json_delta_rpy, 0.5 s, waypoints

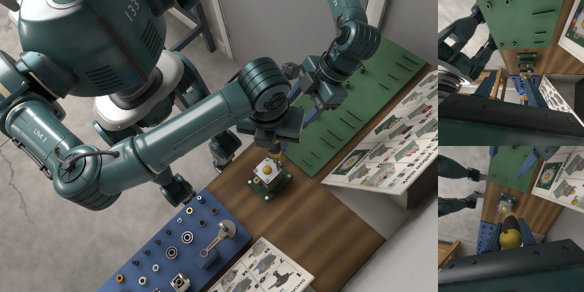R 461 85 239, 0 0 -100, 86 51 0, 33. L 416 198 160, -22 -54 -81, 93 -38 0, 60. Base. Camera 692 -94 888, -42 14 -89, 66 72 -20

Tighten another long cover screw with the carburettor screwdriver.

{"right": {"position": {"x": 1.9, "y": 3.1, "z": 0.5}, "rotation": {"roll": 0.0, "pitch": 0.1, "yaw": 63.3}, "grip": 0.00}, "base": {"forward": -0.1, "left": 0.1, "turn_left": 0.0}}
